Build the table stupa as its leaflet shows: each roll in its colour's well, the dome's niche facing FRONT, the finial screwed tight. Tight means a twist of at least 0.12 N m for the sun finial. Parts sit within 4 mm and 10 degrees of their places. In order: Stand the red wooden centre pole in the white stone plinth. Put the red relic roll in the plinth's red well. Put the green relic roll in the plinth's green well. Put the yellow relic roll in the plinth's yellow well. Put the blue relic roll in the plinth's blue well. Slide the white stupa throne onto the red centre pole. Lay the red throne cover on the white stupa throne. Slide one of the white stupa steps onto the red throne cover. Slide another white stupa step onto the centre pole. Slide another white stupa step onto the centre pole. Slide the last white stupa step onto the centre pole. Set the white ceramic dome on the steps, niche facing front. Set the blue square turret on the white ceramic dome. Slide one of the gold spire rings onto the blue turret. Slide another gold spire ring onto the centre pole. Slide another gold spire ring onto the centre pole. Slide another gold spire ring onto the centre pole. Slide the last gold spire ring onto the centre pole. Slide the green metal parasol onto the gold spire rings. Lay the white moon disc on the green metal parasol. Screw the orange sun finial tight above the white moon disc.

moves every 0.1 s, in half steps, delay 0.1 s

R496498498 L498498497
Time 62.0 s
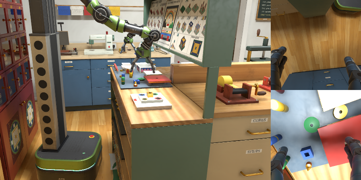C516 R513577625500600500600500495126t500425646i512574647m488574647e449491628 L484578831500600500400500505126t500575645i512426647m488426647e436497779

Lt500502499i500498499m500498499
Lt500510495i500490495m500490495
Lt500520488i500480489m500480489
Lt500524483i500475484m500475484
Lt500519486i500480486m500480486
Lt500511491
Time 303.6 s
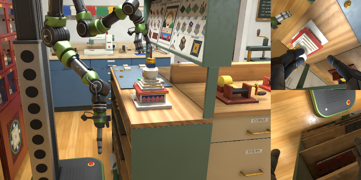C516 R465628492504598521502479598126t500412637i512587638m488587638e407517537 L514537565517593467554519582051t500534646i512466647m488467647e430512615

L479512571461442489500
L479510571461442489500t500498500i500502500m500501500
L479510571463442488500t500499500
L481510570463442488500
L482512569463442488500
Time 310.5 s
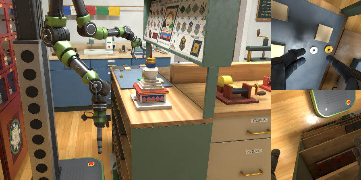C516 R465627493504598521502479598126t500412637i512587638m488587638e407517537 L510572726523597508591476534047t500532646i512468647m488469647e420515654

hold
hold
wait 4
R499504498 L498502497
R499518498e500518500 L498516497e500518500
R499536498e500536500 L498536497e500536500
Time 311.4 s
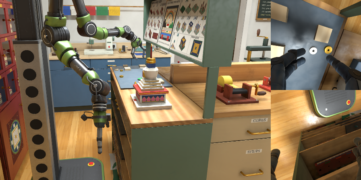C516 R465628493504598521502479598126t500412637i512587638m488587638e407517537 L510572726523597508591476534047t500532646i512468647m488469647e420514655

R497554500e502552499 L499552498e501550502
R498560501e503556498 L498560501e501554502
R500560500e503556498 L498558501e501554502
R499550498e498554501 L497548500e500554500
R499532498e495542504 L499530498e500544500
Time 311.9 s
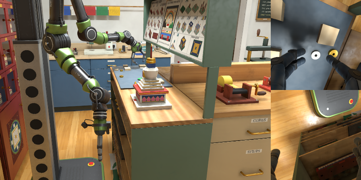C516 R465638493504598521502479598126t500412637i512587638m488587638e407526536 L510583726523597508591476534047t500532646i512468647m488469647e421524655

hold
hold
hold
hold
L502484493
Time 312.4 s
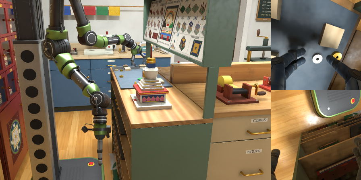C516 R465642493504598521502479598126t500412637i512587638m488587638e407531537 L510586726523597508591476534047t500532646i512468647m488469647e420529654

L513470490
L540474500
L569488510
L583506517
L583514517
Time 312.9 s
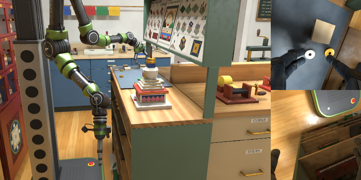C516 R465642492504598521502479598126t500412637i512587638m488587638e407531537 L515583726523597508591476534047t500532646i512468647m488469647e424528656

L567516514
L549514511
L526508505
hold
hold
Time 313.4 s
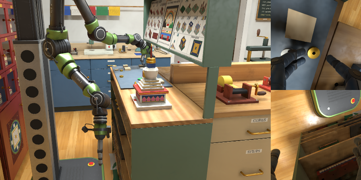C516 R465642493504598521502479598126t500412637i512587638m488587638e407531537 L529587729522597508591476534047t500532646i512468647m488469647e435522663

hold
L497506500498498501500t500499500i500502500m500501500
L497512500496498505500
L497518500495500509500t500495499i500504499m500503500
L498518501496500511500i500504500m500503500
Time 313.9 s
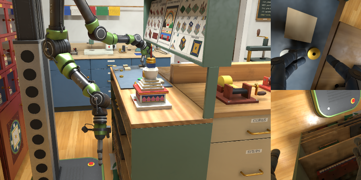C516 R465642493504598521502479598126t500412637i512587638m488587638e407531537 L529588729522597508591477534045t500532646i512469647m488470647e436522664

L497516500496500511500t500494500i500506500m500505500
L499512498497500510500t500495500i500505500m500505500
Lt500495500i500506500m500505500
L499502498t500495500i500506500m500505500
Lt500495500i500506500m500505500
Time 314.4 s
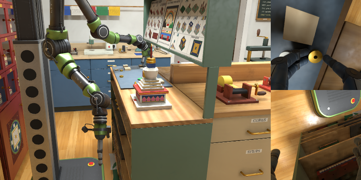C516 R465642493504598521502479598126t500412637i512587638m488587638e407531537 L529591729515599505592485535030t500524645i512477647m488476647e439519667

Lt500495500i500506500m500505500
Lt500501500i500501500m500505500
Lt500497499i500503499m500502499
Lt500495498i500504498m500503498
Lm500501499
Li500503499m500502499
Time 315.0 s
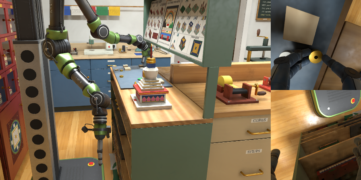C516 R465642493504598521502479598126t500412637i512587638m488587638e407531537 L529591729514599505593485535024t500521645i512481647m488480646e440519667

hold
hold
Li500503499m500503500
L500502497t500499500m500502500
L503502498498500504500t500502501i500499500m500499500
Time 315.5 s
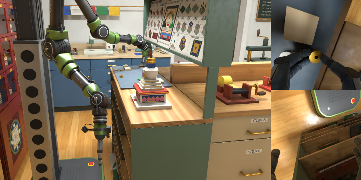C516 R465642493504598521502479598126t500412637i512587638m488587638e407531537 L529591729515599505592484535021t500518644i512481646m488480646e440519667

Lt500503501i500498500m500499500
L503504498498500507500t500504501i500497500m500498500
L501504494t500505501
L500504490
L501504482498504501500t500505501
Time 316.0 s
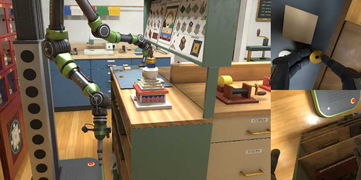C516 R465642493504598521502479598126t500412637i512587638m488587638e407531537 L530591729512599504593487535025t500521645i512479646m488478646e441518668

L501502474
L502502466500506500500t500502501
L501498459500508500500t500498500i500502500m500502500
L499498453500510500500t500495499i500503500m500503500
L497498450500510500500m500503499
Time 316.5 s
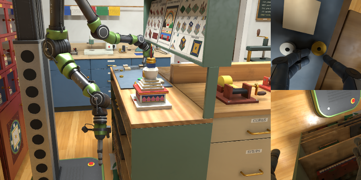C516 R465642493504598521502479598126t500412637i512587638m488587638e407531537 L530592723512599504594488531028t500524646i512479646m488479646e440519665

L491496449500510500500t500499500i500499500m500499500
L481496449500510500500
L470496455500510500500t500502501
L462498461500510500500
L458498469500510500500
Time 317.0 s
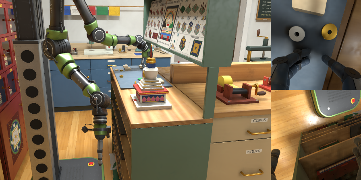C516 R465642493504598521502479598126t500412637i512587638m488587638e407531537 L527591713512599503596488524026t500522646i512479646m488479646e434524658

L460500478499508498500
L465500484500508500500
L473500488
L481498492498504501500t500508499i500492500m500491500
L489496496498502504500t500510499i500490500m500490500
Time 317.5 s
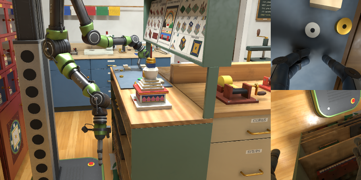C516 R465642493504598521502479598126t500412637i512587638m488587638e407531537 L520591709512599502597488519027t500523646i512479646m488479646e427528654

L496496498497502510500t500508500
L502496499497500520500
L503498500496500521500
L503496500497500515500
L500498500
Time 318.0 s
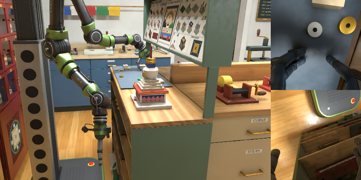C516 R465642493504598521502479598126t500412637i512587638m488587638e407531537 L519591709502600500598498518046t500532646i512469646m488469646e430526655

hold
hold
hold
L503488508504496492500t500491500i500508500m500508500
L510480520505494484500t500496499i500502500m500502500
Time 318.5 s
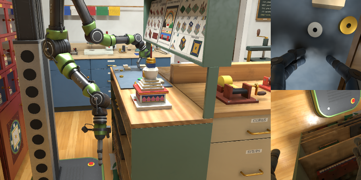C516 R465642493504598521502479598126t500412637i512587638m488587638e407531537 L519591709500600500598500518046t500532646i512469646m488469646e431526656

L522476539508490474500t500485496i500511498m500511498
L533478553508490468500t500495500i500505500m500505500
L540484562508490468500t500490501i500511501m500511501
L542490568506492472500t500492502i500510501m500509501
L540496562505494481500t500494501i500511501m500510501
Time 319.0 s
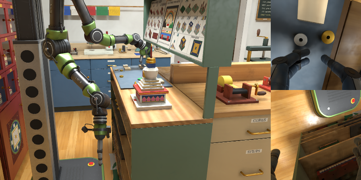C516 R465642493504598521502479598126t500412637i512587638m488587638e407531537 L526587718519598505595480524022t500519645i512480647m488480647e431525658

L533498553t500487495i500510496m500510496
L522498536t500498500i500503500m500503500
L511500521t500493497i500506498m500505498
L505504509t500487494i500511496m500511496
L502506503t500499500i500501500m500501500
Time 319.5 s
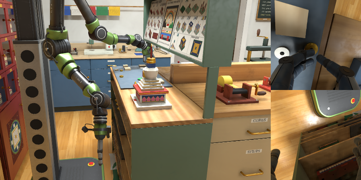C516 R465642493504598521502479598126t500412637i512587638m488587638e407531537 L532587727525597507593474526003t500510644i512490646m488489646e436521664

L500510500t500506503i500496502m500497502
L499510498
hold
L499502498
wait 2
Li500498501
